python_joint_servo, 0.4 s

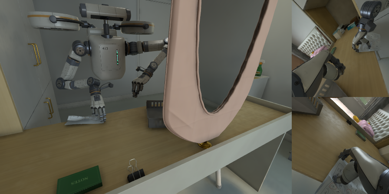R joints -17 30 -31 134 -11 -75 45, 309 -127 15, 2 0 -100, 100 -3 2, 62, tips 15 7 124, 24 84 125, 6 85 125, -10 41 66, -21 39 59. L joints 111 62 -143 130 31 -5 47, 350 76 140, 13 -27 -96, -43 85 -30, 0, tips 14 -40 123, 23 -47 125, 6 -49 124, -10 -42 60, -21 -40 54. Torso joints 562. Camera 1089 -229 438, -83 43 -36, 45 89 2
right.servo_j([-0.293, 0.523, -0.534, 2.337, -0.190, -1.309, 0.792])
right.gripper.move(0.062)
right.move_thumb(0.015, 0.007, 0.124)
right.move_index(0.024, 0.084, 0.125)
right.move_middle(0.006, 0.085, 0.125)
right.move_ring(-0.010, 0.041, 0.066)
right.move_little(-0.021, 0.039, 0.059)
left.servo_j([1.943, 1.084, -2.497, 2.272, 0.537, -0.091, 0.815])
left.gripper.move(0.000)
left.move_thumb(0.014, -0.040, 0.123)
left.move_index(0.023, -0.047, 0.125)
left.move_middle(0.006, -0.049, 0.124)
left.move_ring(-0.010, -0.042, 0.060)
left.move_little(-0.021, -0.040, 0.054)
torso.move(0.562)

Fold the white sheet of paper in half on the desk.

right.servo_j([-0.263, 0.545, -0.531, 2.325, -0.116, -1.306, 0.748])
right.gripper.move(0.063)
right.move_thumb(0.016, 0.009, 0.125)
right.move_index(0.024, 0.087, 0.125)
right.move_middle(0.006, 0.087, 0.125)
right.move_ring(-0.010, 0.041, 0.065)
left.servo_j([1.944, 1.083, -2.497, 2.271, 0.538, -0.091, 0.815])
left.move_thumb(0.014, -0.043, 0.123)
left.move_index(0.024, -0.050, 0.125)
left.move_middle(0.006, -0.048, 0.124)
